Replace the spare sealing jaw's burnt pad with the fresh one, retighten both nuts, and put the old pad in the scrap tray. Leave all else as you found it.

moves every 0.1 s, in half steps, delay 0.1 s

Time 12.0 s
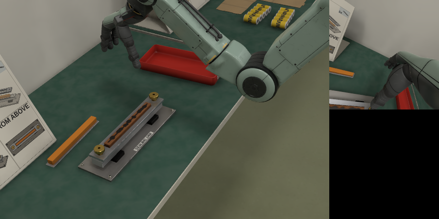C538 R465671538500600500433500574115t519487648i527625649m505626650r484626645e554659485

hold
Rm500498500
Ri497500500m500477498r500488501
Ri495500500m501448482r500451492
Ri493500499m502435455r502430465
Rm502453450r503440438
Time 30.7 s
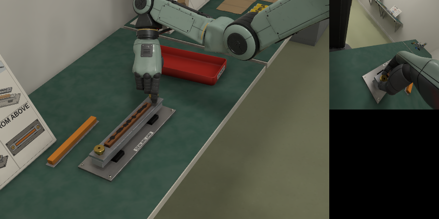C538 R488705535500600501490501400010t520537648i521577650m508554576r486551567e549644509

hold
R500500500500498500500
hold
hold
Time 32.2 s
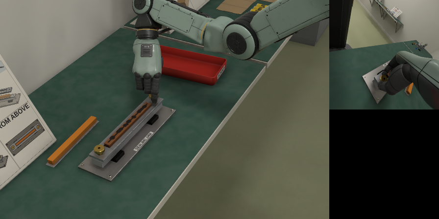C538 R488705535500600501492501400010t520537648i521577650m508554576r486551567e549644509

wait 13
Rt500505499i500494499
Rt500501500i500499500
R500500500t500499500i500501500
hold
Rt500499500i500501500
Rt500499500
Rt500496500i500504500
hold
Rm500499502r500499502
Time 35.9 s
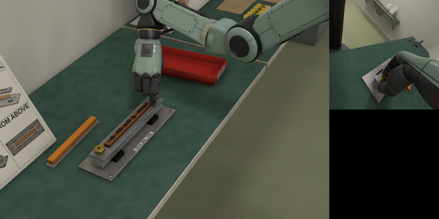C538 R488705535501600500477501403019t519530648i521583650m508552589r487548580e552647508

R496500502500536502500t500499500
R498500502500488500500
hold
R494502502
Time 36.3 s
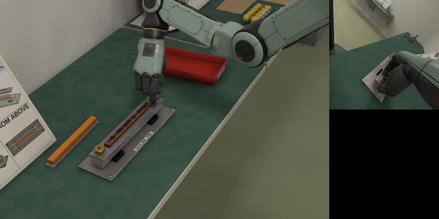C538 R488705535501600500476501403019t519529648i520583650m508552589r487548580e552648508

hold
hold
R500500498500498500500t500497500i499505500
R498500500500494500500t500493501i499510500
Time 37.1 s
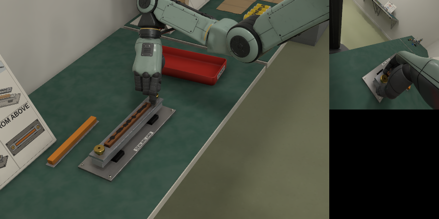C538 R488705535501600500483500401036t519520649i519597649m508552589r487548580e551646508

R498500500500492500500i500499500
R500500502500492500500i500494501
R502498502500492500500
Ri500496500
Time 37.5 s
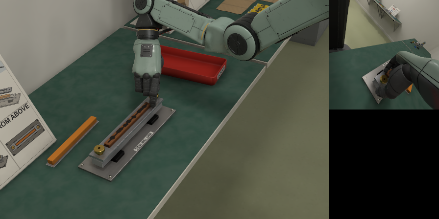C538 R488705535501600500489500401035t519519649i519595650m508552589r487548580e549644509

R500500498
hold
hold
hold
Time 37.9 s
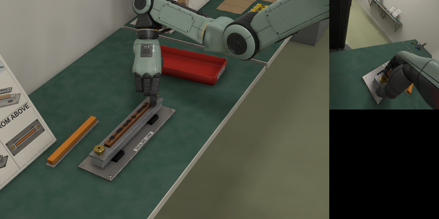C538 R488705535501600500490500401034t519519649i519593650m508552589r487548580e549644509

hold
hold
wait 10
R500500500500508500500
R500500500500522500500
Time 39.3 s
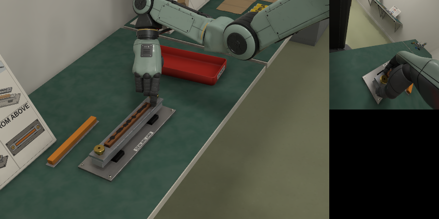C538 R488705535501600500487500401034t519519649i519593650m508552589r487548580e549645509

R500500500500532500500
R498500502500536500500
R496500502500536502500
R498500500500486500500
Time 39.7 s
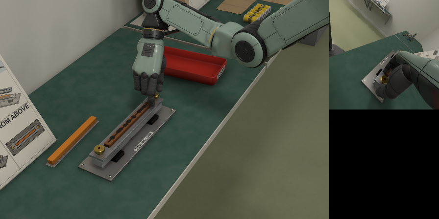C538 R489705535502600499463500407034t519519649i521593650m508552589r487548580e555651506

hold
hold
R500502500
hold
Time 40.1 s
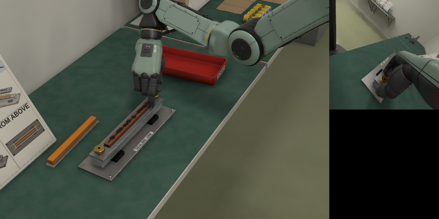C538 R488705535502600500475500403034t519519649i520593650m508552589r487548580e552648508

R500500502502492500500i499500501
R498502502500476500500
R496502500500468500500
R496504502500470500500
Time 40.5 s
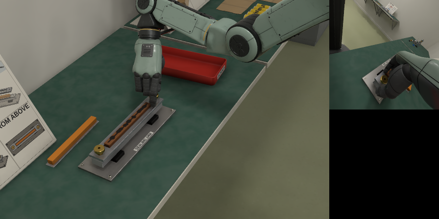C538 R488705535501600500490500401034t519519649i519593651m508552589r487548580e549644509

R498504502500480500500i501500500
Ri501499499
Ri501499499
hold
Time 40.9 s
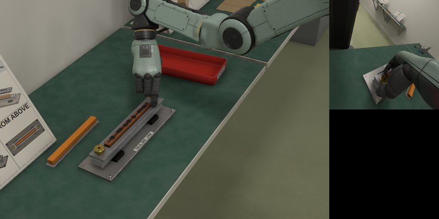C538 R488705535501600500498500400035t519519649i519594650m508552589r487548580e546641510

hold
Rt500502500i500498500
Rt500505500i500495501
hold
Rt500505500i500495500
R498502502t500504500i500493500
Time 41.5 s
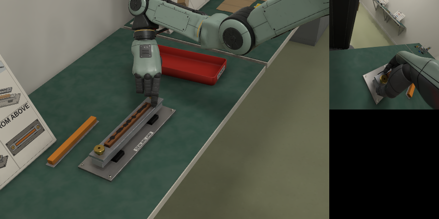C538 R488705535501600500498500400030t519524649i519592651m508552589r487548580e546641510

Rt500504500i501493500
Rt500504500i501493500
R500502500500498500500t500504500i500499500
Rt500505500
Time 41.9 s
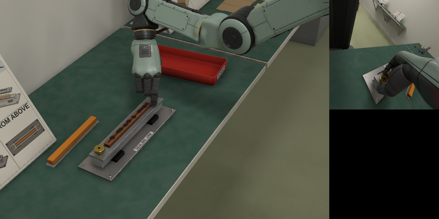C538 R487705535501600500498500400023t520528649i520587651m508552589r487548580e546641510

Rt500505500
Rt500505500
Rt500505500
Rt500505500
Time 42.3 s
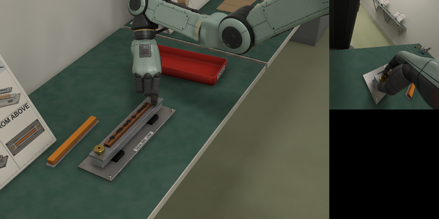C538 R488705535501600499499499400017t520534649i519587650m508552589r487548580e546641510

Rt500501499i501496499
Rt500505498i501492498m500500499r500500499
Rt501509497i502487498m500500496r500500496
R498500500t501512497i502488498
Rm500500496r500500496
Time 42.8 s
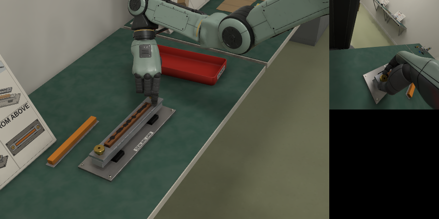C538 R488705536501600500499500400010t520536648i521579649m508552587r487548577e546641510

Rt501511497i501492498m500500496r500500497
Rt500512497m500500496r500500497
Rm500500496r500501497
Rm500500496r500501497
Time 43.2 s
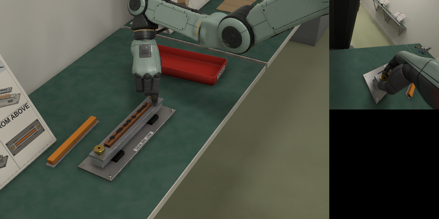C538 R487705536501600500499500400009t520537648i521578649m508552582r487548573e546641510

Rr500501497
R500500500m500500497r500501497
hold
Rm500501498r500501498
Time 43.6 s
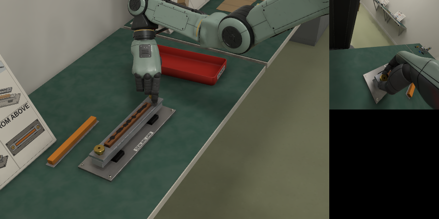C538 R488705536501600500499500400009t520537648i521579649m508553578r487550569e546641510

hold
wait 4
R500500500500498500500
hold
R498500500500498500500
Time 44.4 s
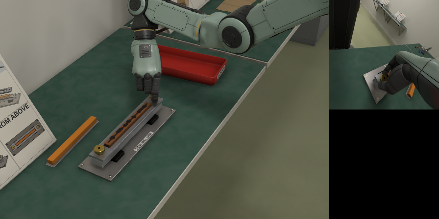C538 R488705536501600500500500400009t520538648i521579649m508553576r486551568e546640511

hold
hold
R500500500
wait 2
R498498500
hold
R498498500
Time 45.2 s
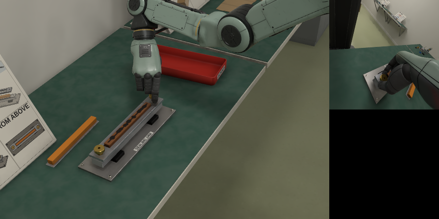C538 R488705536501600500501499400011t520537649i521581649m508553576r487551568e545640511

hold
hold
R500500500
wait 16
Rt500507498i500494499r500501500
Rt500502500i500498500r500501500
Rt500499500i500501500r500499500
Rr500499500
Rt500499500i500501500
Ri500501500
Rt500497500i500503500
Rt499489500i499509500m500499504r500499504
Rt499485500i499512500m500499508r500499506
Rt499487500i499511500m500498509r500499506
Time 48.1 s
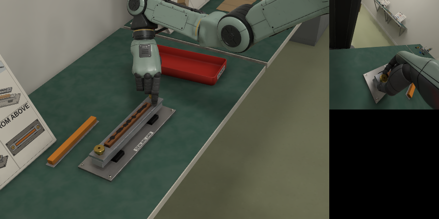C538 R487705536501600500501500400025t520527649i520589649m508552580r487549571e545640511

Rm500500508r500499507
Rt500497500i500502500m500500505r500499506
Ri500499500m500501503
Ri500498500
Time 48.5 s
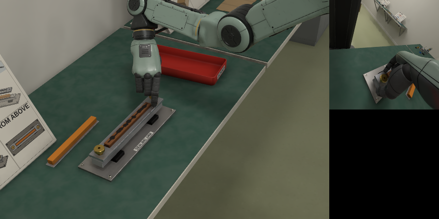C538 R487705536501600500501500400035t519520649i520594649m508552589r487548579e545640511

Rm500500501r500500501
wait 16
R500498500500502500500
R500500500500514500500
R500500500500526500500
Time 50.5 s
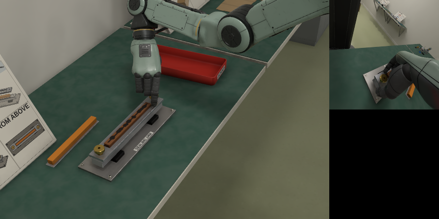C538 R487705536501600500496500400034t519519649i520593649m508552589r487548580e546641510

R500500500500530500500
R500500500500530500500
R498500500500532502500i499499501
R498500502500490500500
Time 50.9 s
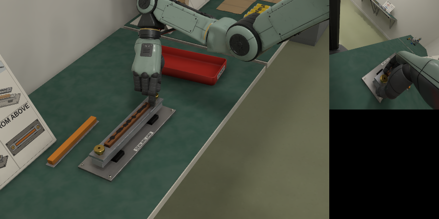C538 R488705536502600499473500404034t519519649i521593650m508552589r487548580e552647508

hold
R494502502
Ri499499500
hold
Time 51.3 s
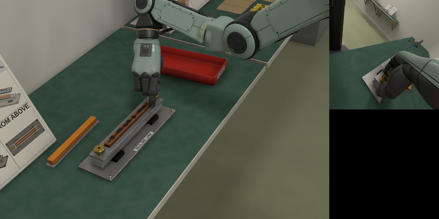C538 R488705536502600499484499401034t519519649i520593651m508552589r487548580e549644510

R498502500502492500500
R496502502500478500500i499499499
R496502502500468500500
R498502502500470500500
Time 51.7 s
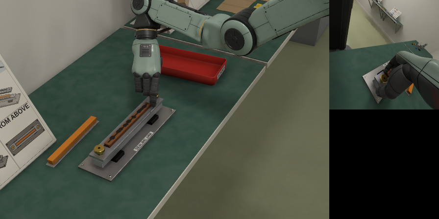C538 R487705536502600499498499400034t519519649i519593650m508552589r487548580e546640511

R500502500500484500500
Ri500499500
hold
hold
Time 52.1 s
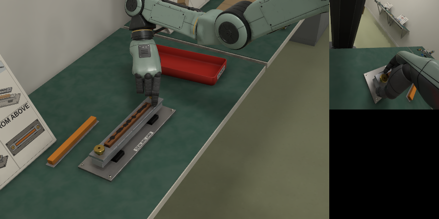C538 R487705536502600499505499400034t519519649i519593650m508552589r487548580e544638511

Rt500501500i500498500
Rt500505500i501495500
hold
R500500502t500504500
Rt500504500i500496500
Ri500496500
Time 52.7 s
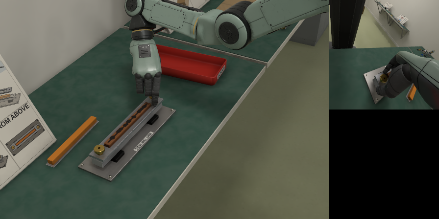C538 R487705536502600499505499400027t519524649i520589650m508552589r487548580e544638511

Rt500504500i500496500
Rt500504500i500496500
Rt500504500i500496500
Rt500504500i500496500
Rt500504500i501495500
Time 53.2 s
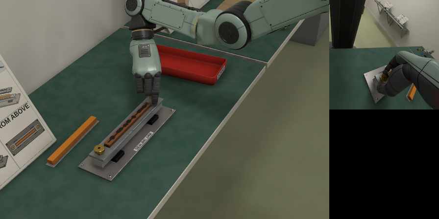C538 R487705536502600499505499400020t520530649i520585650m508552589r487548580e544638511

Rt500504500i501495500
Rt500504500i501495500
Rt500504500i500495500
Rt500504500i500499500
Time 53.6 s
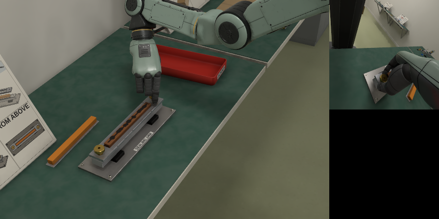C538 R487705536502600499505499400013t520534649i520581650m508552589r487548580e544638511

R498502500t500504500
Rt500501499i500497499
Rt500505498i501492498m500500499r500500499
R498500500t501510497i502487497m500500496r500500496
Rt501512497i502485497
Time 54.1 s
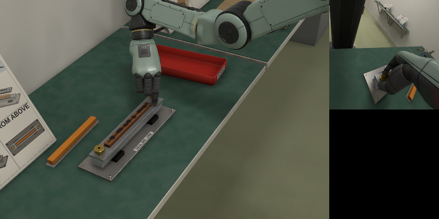C538 R487705536502600499505499400010t520537648i521579650m508552588r487548578e544638511

Rm500500496r500500496
R500500502m500500496r500500497
Rm500500496r500500497
Rm500500496r500501497
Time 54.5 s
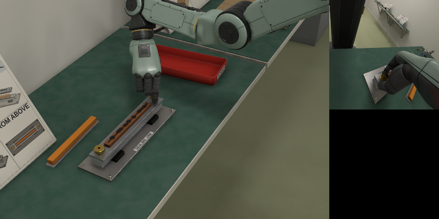C538 R487705536502600499505499400009t520537648i521578650m508552582r487548574e544638511

Rm500500496r500501497
hold
Rm500500497r500501497
hold
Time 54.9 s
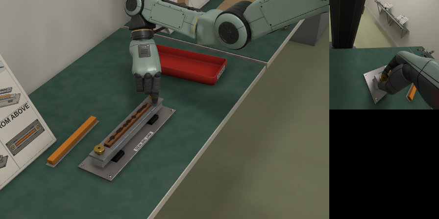C538 R487705536502600499505499400009t520537648i521578650m509552578r487550570e544638511

Rm500501498r500501498
Rr500501498
hold
R498502502500498500500
hold
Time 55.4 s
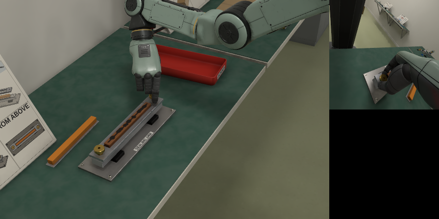C538 R487705536502600499506499400010t520537648i521578650m509553576r487551567e543637511

hold
R500500500500500500500
hold
hold
